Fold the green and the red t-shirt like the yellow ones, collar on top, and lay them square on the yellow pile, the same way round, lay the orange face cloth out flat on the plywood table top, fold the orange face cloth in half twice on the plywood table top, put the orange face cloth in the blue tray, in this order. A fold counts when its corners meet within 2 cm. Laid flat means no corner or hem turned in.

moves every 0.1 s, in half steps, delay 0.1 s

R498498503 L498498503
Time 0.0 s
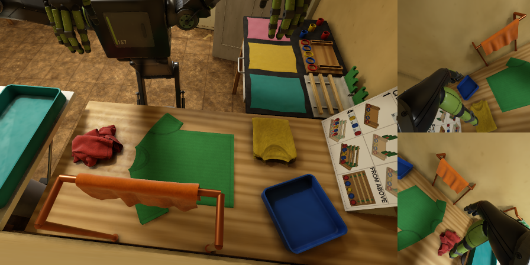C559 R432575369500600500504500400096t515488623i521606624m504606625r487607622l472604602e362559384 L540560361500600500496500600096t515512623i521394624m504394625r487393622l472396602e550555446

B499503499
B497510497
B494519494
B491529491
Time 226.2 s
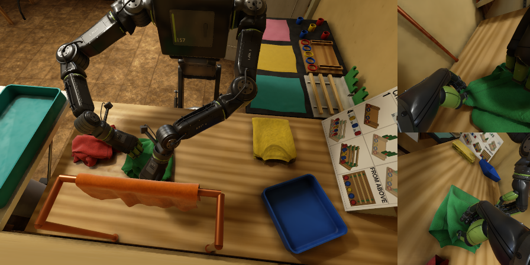C559 R432691344500600500598500480030t515525625i521569626m504570626r487569622l473568610e379628414 L458685310500600500561500579000t516455622i520441626m504447624r487448622l472447610e539628369

Rt500499500
hold
hold
Ri500499500
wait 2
R499488504499502502500t500499500i500501500m500501500r500501500l500501500
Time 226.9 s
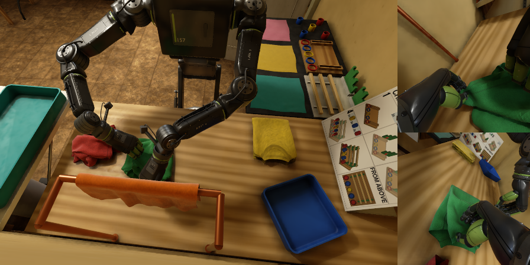C559 R432690344500600500598500480031t515524625i521569626m504570625r487570622l472572609e379628414 L458685310500600500561500579000t516455622i520441626m504447624r487448622l472447610e539628369

R498474506499504502500t500497500i500504500m500504500r500504500l500504500
R498458506500506500500
R497450505500508500500t500496500i500504500m500504500r500504500l500504500
R498456506500506500500
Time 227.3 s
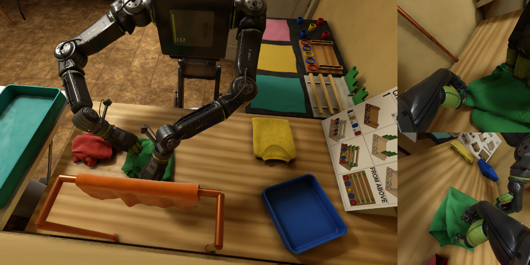C559 R431684345500600500597500477037t515521625i521572626m504573625r487573622l472575609e376625416 L458685310500600500561500579000t516455622i520441626m504447624r487448622l472447610e539628369

R498468506500504500500e492482504
R501482506
hold
hold
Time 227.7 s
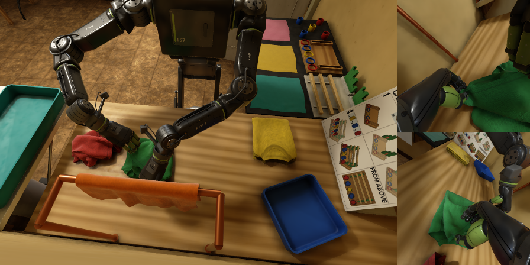C559 R431679346500600500597500474040t515519625i521574626m504575625r487575622l472577609e375622417 L458685310500600500561500579000t516455622i520441625m504447624r487448622l472447610e539628369

hold
R503496507500504500500 L502486504500504500500
R502494511500508500500 L504472508500508500500
R504492518499510502500 L508458513498510499500
R506492522499512502500 L510450517498512499500t502478489
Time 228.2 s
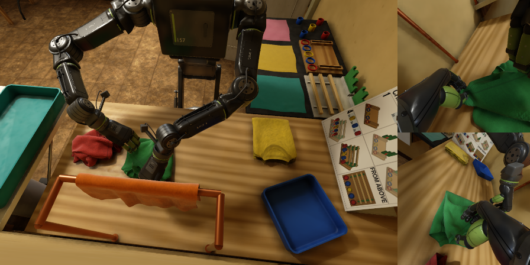C559 R431679347500600500595500470040t515519625i521574626m504575625r487575622l472577609e374621419 L459681310500600500564500577000t516455622i520441626m504447624r487448622l472447610e541626368

R510490524500516500500 L514448518500516500500
R513490527501518498500 L514448518502518501500
R515490528500518500500 L519452518500518500500i500519493
R513490529500520500500 L522452521500518500500
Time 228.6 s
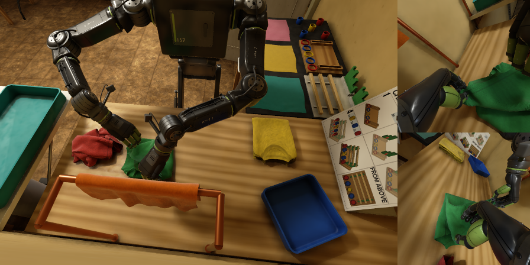C559 R433677352500600500591500459040t515519625i521574626m504575625r487575622l472577609e371620424 L461671314500600500573500569000t516455622i520440626m504447624r487448622l472447610e548622367

R515490530500522500500 L528456523500520500500t502478489m500505498r500501500e538478495
R517490532500522500500 L534462522502520501500
R519490531500522500500 L538466520503518500500m500506497
R521492530500522500500 L540468519501518498500t502477488l500501500
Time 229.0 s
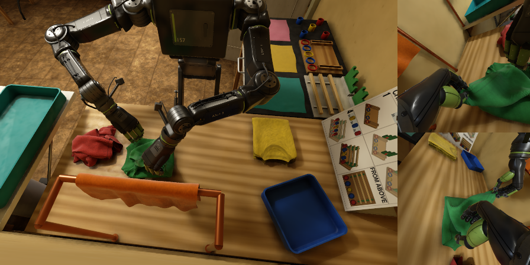C559 R436675359500600500583500445040t515519625i521574626m504575625r487575622l472577609e368618430 L467662318500600500582500558000t517454622i522441626m504447624r487449622l472447610e557618366

R518492523500518500500 L536474516500516500500i497519492
R514494518500512500500 L525484513500512500500
R509496509500506500500 L514492508
Li500520492m501505498
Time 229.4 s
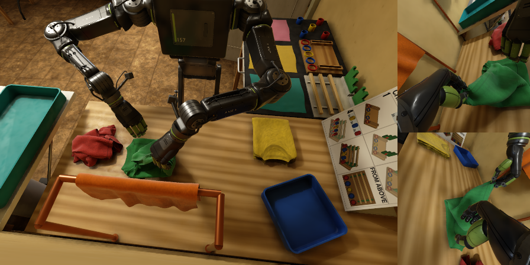C559 R439674363500600500576500435040t515519625i521574626m504575625r487575622l472577609e368617431 L474658321500600499587500549000t515454622i519440626m503448623r487449622l472448610e563617366

L502496501
hold
Lr500501500
hold
